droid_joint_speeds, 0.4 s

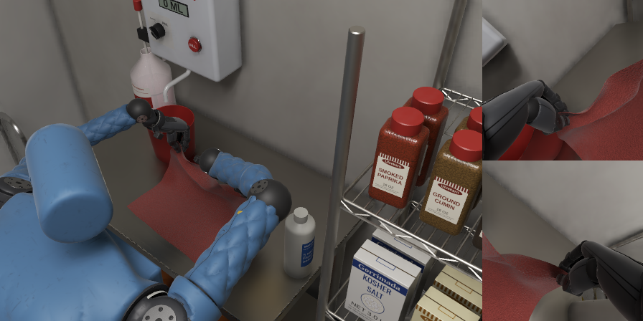R joints 104 1 -116 82 -112 76 -83, 561 -4 1044, -3 -14 -99, 98 -22 0, 0, tips 18 45 121, 25 58 124, 6 60 125, -13 55 122. L joints 54 48 -44 95 53 -72 22, 589 309 1046, 0 0 -100, -98 19 0, 0, tips 17 -40 123, 24 -54 125, 6 -53 125, -13 -48 121. Torso joints 451. Camera -200 -662 2116, 55 49 -68, 64 -77 -4

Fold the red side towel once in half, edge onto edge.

[0.04, 0.02, 0.00, 0.37, -0.04, 0.13, 0.32, 1.00, 0.000, 0.000, 0.000, 0.000, 0.000, 0.000, 0.000, 0.000, 0.000, 0.000, 0.000, 0.000, -0.25, 0.29, 0.08, 0.44, 0.06, 0.05, 0.11, 1.00, 0.000, 0.000, 0.000, 0.000, 0.000, 0.000, 0.000, 0.000, 0.000, 0.000, 0.000, 0.000, 0.000]
